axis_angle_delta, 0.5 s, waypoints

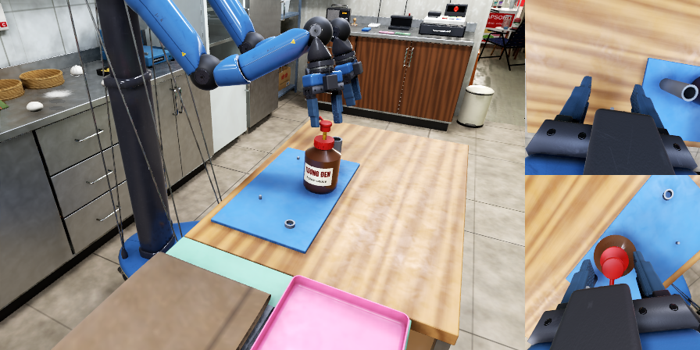R 637 -191 215, 23 -25 -94, -74 -68 -1, 60. L 678 110 183, 34 -6 -94, -18 -98 0, 60. Base. Camera 764 -1118 578, -27 82 -50, 95 32 1

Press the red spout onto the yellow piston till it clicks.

right position: -2.2 -5.5 5.1; rotation: -0.05 -0.20 -0.98 0.8; gripper: 7.0
left position: 0.0 0.0 0.0
base: 0.0 0.0 0.0
